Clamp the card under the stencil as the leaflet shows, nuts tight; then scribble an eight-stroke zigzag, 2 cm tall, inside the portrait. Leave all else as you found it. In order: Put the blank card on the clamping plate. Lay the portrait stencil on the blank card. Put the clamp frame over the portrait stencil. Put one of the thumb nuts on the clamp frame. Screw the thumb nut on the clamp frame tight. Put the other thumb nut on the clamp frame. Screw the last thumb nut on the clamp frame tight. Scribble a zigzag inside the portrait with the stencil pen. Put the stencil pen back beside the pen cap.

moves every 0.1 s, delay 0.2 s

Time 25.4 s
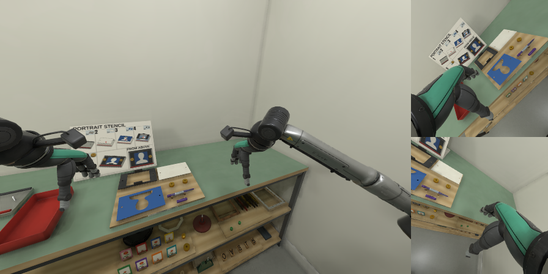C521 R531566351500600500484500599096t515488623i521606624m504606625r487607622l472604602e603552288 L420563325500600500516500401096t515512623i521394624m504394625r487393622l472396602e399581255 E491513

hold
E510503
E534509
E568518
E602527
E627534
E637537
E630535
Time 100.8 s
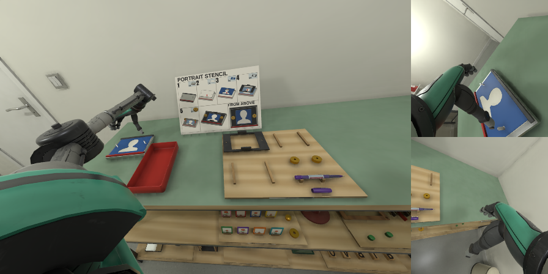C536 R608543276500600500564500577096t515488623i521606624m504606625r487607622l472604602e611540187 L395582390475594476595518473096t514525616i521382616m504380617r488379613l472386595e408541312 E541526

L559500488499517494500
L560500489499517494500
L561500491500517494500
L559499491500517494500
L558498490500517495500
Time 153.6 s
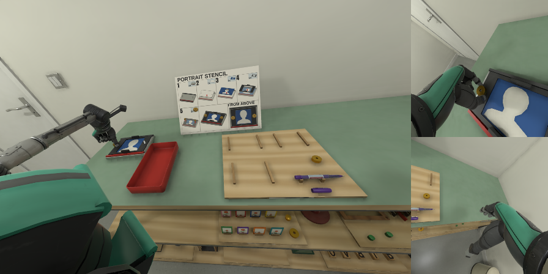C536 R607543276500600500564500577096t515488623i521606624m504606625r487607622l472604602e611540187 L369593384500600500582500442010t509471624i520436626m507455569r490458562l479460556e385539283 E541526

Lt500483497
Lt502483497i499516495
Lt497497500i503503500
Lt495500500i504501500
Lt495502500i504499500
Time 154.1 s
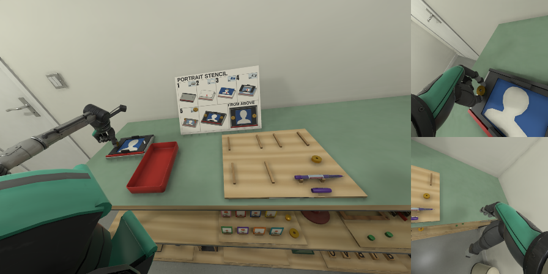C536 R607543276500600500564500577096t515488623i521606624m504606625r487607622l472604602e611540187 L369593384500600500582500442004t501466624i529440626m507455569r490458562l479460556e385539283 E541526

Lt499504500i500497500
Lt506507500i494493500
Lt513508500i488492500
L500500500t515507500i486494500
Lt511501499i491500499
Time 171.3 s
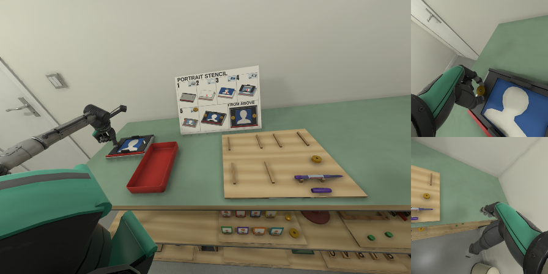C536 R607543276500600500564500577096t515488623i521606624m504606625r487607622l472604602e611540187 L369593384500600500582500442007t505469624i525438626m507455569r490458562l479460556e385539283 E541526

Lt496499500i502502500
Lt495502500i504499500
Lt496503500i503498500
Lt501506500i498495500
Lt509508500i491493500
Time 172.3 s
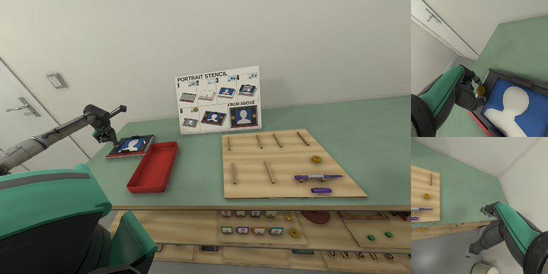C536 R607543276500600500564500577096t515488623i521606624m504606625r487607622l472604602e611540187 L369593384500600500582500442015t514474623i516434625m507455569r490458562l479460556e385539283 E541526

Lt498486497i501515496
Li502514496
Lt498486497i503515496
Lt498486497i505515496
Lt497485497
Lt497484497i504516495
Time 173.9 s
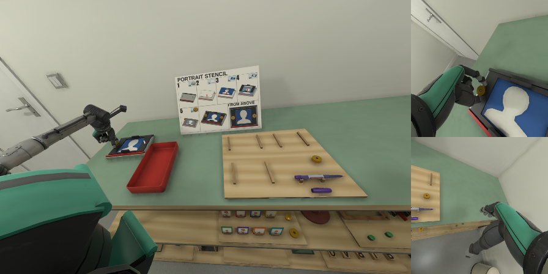C536 R607543276500600500564500577096t515488623i521606624m504606625r487607622l472604602e611540187 L369593384500600500582500442009t500470624i529437626m507455569r490458562l479460556e385539283 E541526

Lt510501499i490500499
Lt505493498i495508498
Lt502486497i500514497
Lt502485497i502515497
Lt499487498i503515497
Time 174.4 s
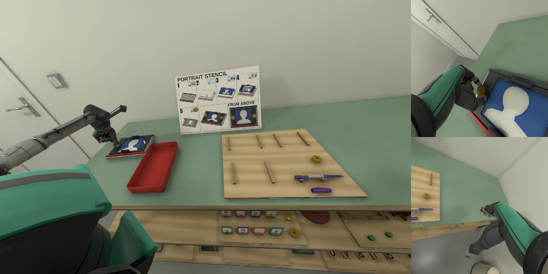C536 R607543276500600500564500577096t515488623i521606624m504606625r487607622l472604602e611540187 L369593384500600500582500442012t514472623i515435625m507455569r490458562l479460556e385539283 E541526

Lt498487497
Lt497486497i503515496
Li504515495
Lt497484497i504516495
Lt498483497i504516495
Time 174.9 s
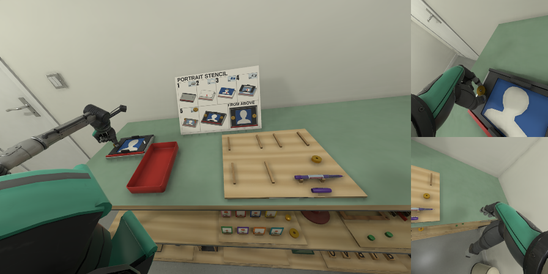C536 R607543276500600500564500577096t515488623i521606624m504606625r487607622l472604602e611540187 L369593384500600500582500442010t511471624i518436626m507455569r490458562l479460556e385539283 E541526

Lt499483497i502516495
Lt501483497i501517495
hold
Lt496500500i503502500
Lt496503500i504498500
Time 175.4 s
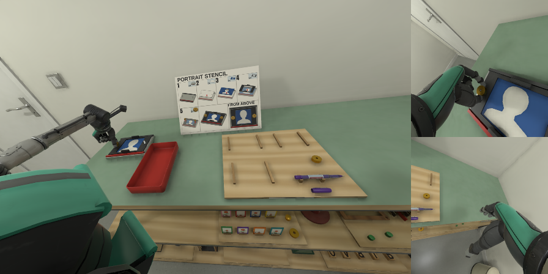C536 R607543276500600500564500577096t515488623i521606624m504606625r487607622l472604602e611540187 L369593384500600500582500442002t501465624i529441625m507455569r490458562l479460556e385539283 E541526

Lt497504500i502497500
Lt503507500i497494500
Lt510508500i490492500
Lt515507500i486493500
L500500500t513503500i488497500
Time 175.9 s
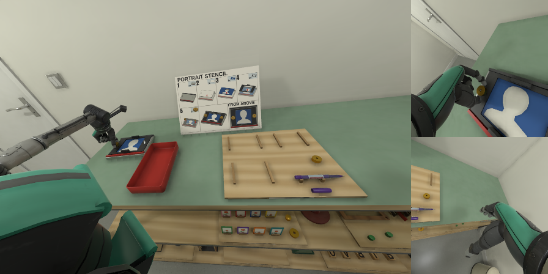C536 R607543276500600500564500577096t515488623i521606624m504606625r487607622l472604602e611540187 L369593384500600500582500442012t502472624i527435626m507455569r490458562l479460556e385539283 E541526

Lt508496499i494505499
Lt503489498i498512498
Lt502485497i501516497
Lt498486497i502515496
hold
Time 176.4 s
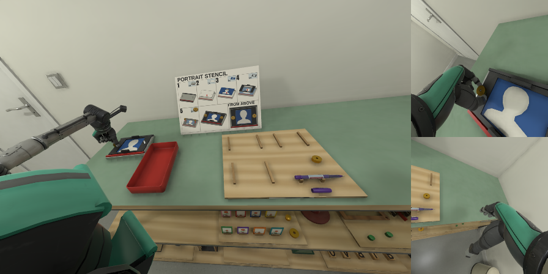C536 R607543276500600500564500577096t515488623i521606624m504606625r487607622l472604602e611540187 L369593384500600500581500442012t515472623i515435626m507455569r490458562l479460556e385539283 E541526

Lt498486497i504515496
Lt497485497i504515496
Lt497484497i505515496
Lt497483497i503516495
Li502517495
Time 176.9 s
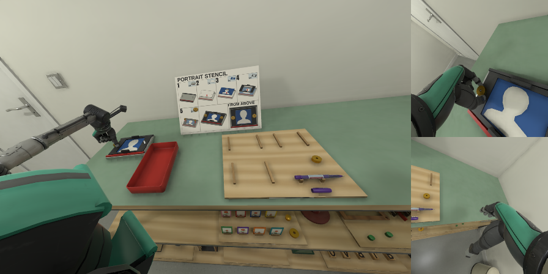C536 R607543276500600500564500577096t515488623i521606624m504606625r487607622l472604602e611540187 L369593384500600500582500442010t510471624i520436626m507455569r490458562l479460556e385539283 E541526

Lt500483497i500517495
hold
Lt496498500i503503500
Lt496501500i505500500
Lt496502500i504499499
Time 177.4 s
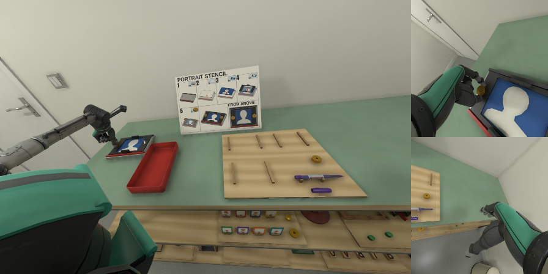C536 R607543276500600500564500577096t515488623i521606624m504606625r487607622l472604602e611540187 L369593384500600500582500442004t500466624i528440626m507455569r490458562l479460556e385539283 E541526

Lt501505500i500496499
Lt508508500i493493500
Lt514508500i487492500
Lt514506500i486495500
Lt509500499i491501499
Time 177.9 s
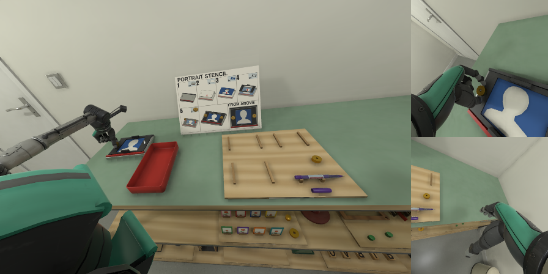C536 R607543276500600500564500577096t515488623i521606624m504606625r487607622l472604602e611540187 L369593384500600500582500442015t508474624i522433626m507455569r490458562l479460556e385539283 E541526

Lt505491498i497509498
Lt502485497i500515497
Lt499486497i502515497
Lt498487497
Lt498487497i504515496
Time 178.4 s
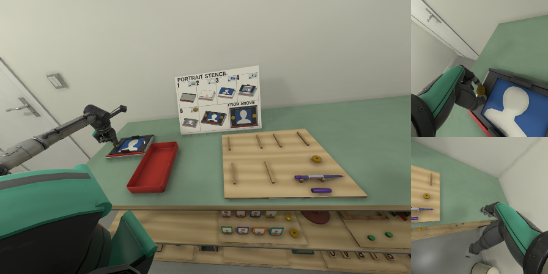C536 R607543276500600500564500577096t515488623i521606624m504606625r487607622l472604602e611540187 L369593384500600500581500442011t514471624i515435625m507455569r490458562l479460556e386539283 E541526

Lt498486497i504515496
Lt497485497i504515496
Lt498484497i504516496
Lt498483497
Lt500483497i502517495
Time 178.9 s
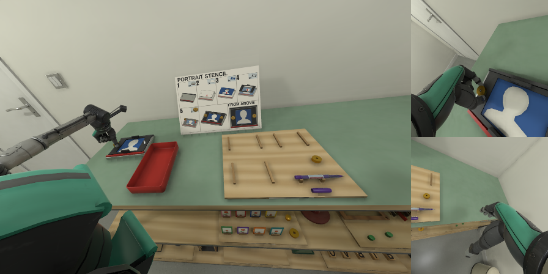C536 R607543276500600500564500577096t515488623i521606624m504606625r487607622l472604602e611540187 L369593384500600500582500442009t507470624i523437626m507455569r490458562l479460556e385539283 E541526

Lt501483497
Lt497497500i503504499
Lt496500500i503500500
Lt496502500i504498500
Lt499504500i501497500
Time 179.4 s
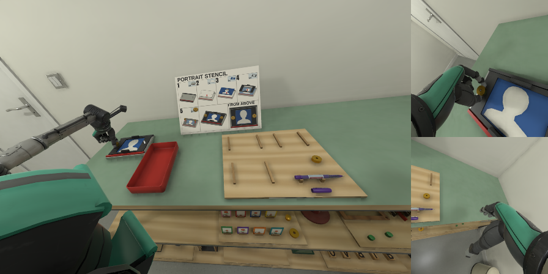C536 R607543276500600500564500577096t515488623i521606624m504606625r487607622l472604602e611540187 L369593384500600500582500442003t500466624i529441626m507455569r490458562l479460556e385539283 E541526

Lt505507500i496494500
Lt512508500i489493500
Lt515507500i486494500
Lt512502500i489498500
Lt506495499i494506499
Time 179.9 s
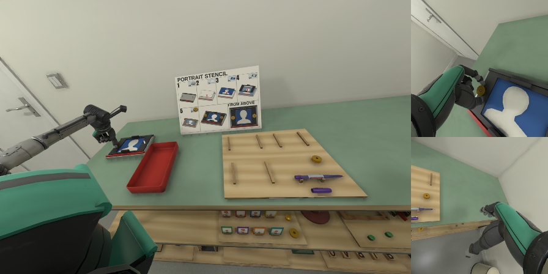C536 R607543276500600500564500577096t515488623i521606624m504606625r487607622l472604602e611540187 L369593384500600500582500442016t511475624i519432626m507455569r490458562l479460556e385539283 E541526

Lt503487497i499513497
Lt501485497i501516497
Lt498486497i502515496
Li503514496
Lt497486497i504515496
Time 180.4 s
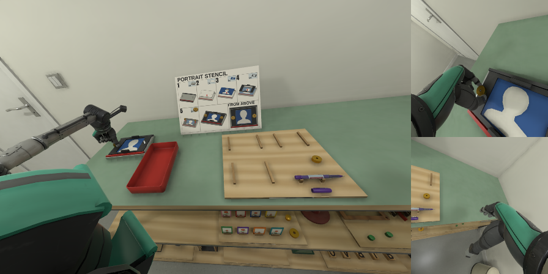C536 R607543276500600500564500577096t515488623i521606624m504606625r487607622l472604602e611540187 L369593384500600500581500442011t514472624i515435626m507455569r490458562l479460556e386539283 E541526

Lt497485496i505515495
Lt497484496i504516495
Lt498483497i503516495
Lt499483497i501516495
Lt501483498i501517496
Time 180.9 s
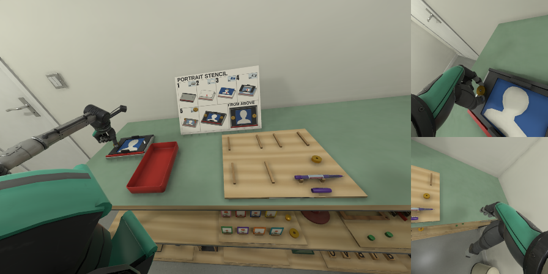C536 R607543276500600500564500577096t515488623i521606624m504606625r487607622l472604602e611540187 L369593384500600500582500442008t506469624i523437626m507455569r490458562l479460556e385539283 E541526

Lt503484497
Lt496498500i503503500
Lt495502500i504499499
Lt496503500i502497499
Lt502506500i498495500
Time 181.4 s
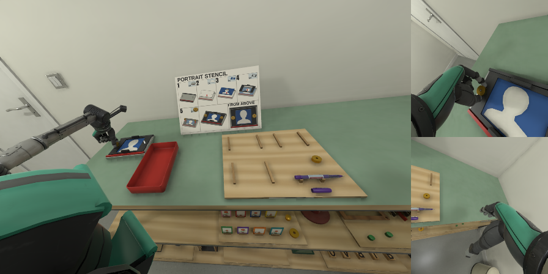C536 R607543276500600500564500577096t515488623i521606624m504606625r487607622l472604602e611540187 L369593384500600500582500442004t499467624i531440626m507455569r490458562l479460556e385539283 E541526

Lt509508500i491492500
Lt515508500i487493500
Lt514504500i488496500
Lt509498499i493503499
Lt504490498i498511498
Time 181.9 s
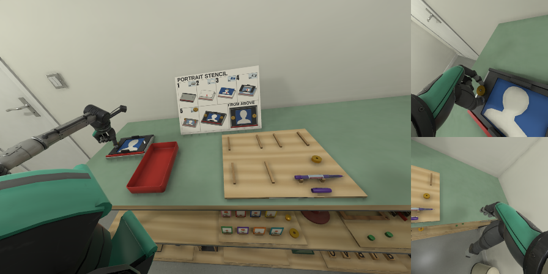C536 R607543276500600500564500577096t515488623i521606624m504606625r487607622l472604602e611540187 L369593384500600500582500442017t513475624i517432626m507455569r490458562l479460556e385539283 E541526

Lt502485497i501515497
Lt498486497i502515497
hold
Lt498486497i503515496
Lt497486496i503515495
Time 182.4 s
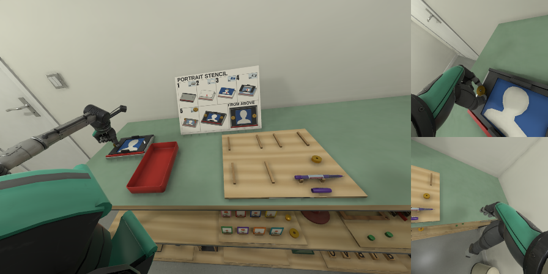C536 R607543276500600500564500577096t515488623i521606624m504606625r487607622l472604602e611540187 L369593384500600500581500442011t514471624i516435626m507455569r490458562l479460556e385539283 E541526

Lt497485496i504515495
Lt497484497i503516495
Lt498483497i503516495
Lt500482498i502516496
Li500516496
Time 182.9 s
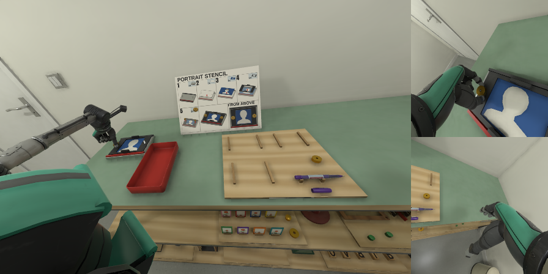C536 R607543276500600500564500577096t515488623i521606624m504606625r487607622l472604602e611540187 L369593384500600500582500442007t505469624i525438626m507455569r490458562l479460556e385539283 E541526

Lt497497500i503503500
Lt495501500i503500500
Lt495502500i503499500
Lt499504500i500496500
Lt506507500i494493500
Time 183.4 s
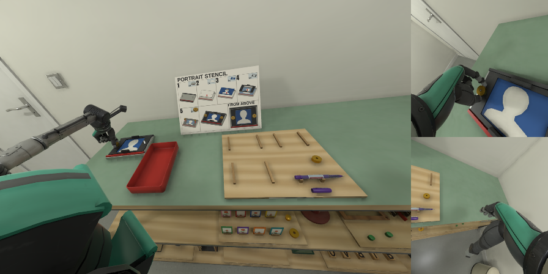C536 R607543276500600500564500577096t515488623i521606624m504606625r487607622l472604602e611540187 L369593384500600500582500442005t498467624i531440626m507455569r490458562l479460556e385539283 E541526

Lt513508500i488492500
Lt515507500i486494500
Lt511501499i490500499
Lt506493498i496508498
Lt502486497i500515497
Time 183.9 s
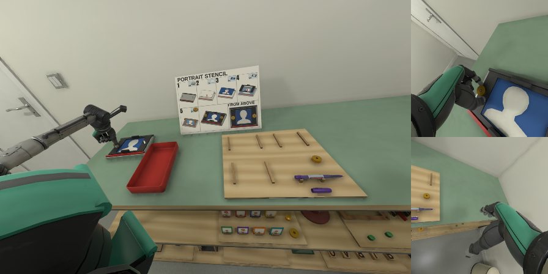C536 R607543276500600500564500577096t515488623i521606624m504606625r487607622l472604602e611540187 L369593384500600500582500442017t513475624i516432626m507455569r490458562l479460556e385539283 E541526

Lt502485497i502515497
Lt498487497i502515496
Lt498487497i503515496
Lt497486497i504515496
Lt497485497i505515496
Lt497484497i505516496
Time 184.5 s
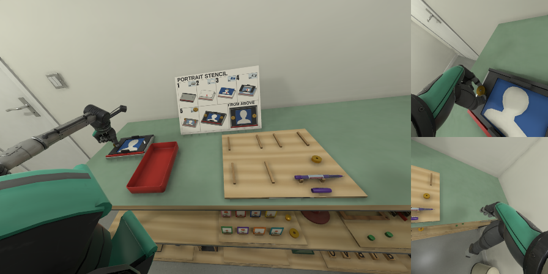C536 R607543276500600500564500577096t515488623i521606624m504606625r487607622l472604602e611540187 L369593384500600500582500442011t512471624i518436626m507455569r490458562l479460556e385539283 E541526

Lt498483497i503516495
Lt500483497i502517495
Lt502483497
Lt503484497i498516495
Lt496499500i502501500
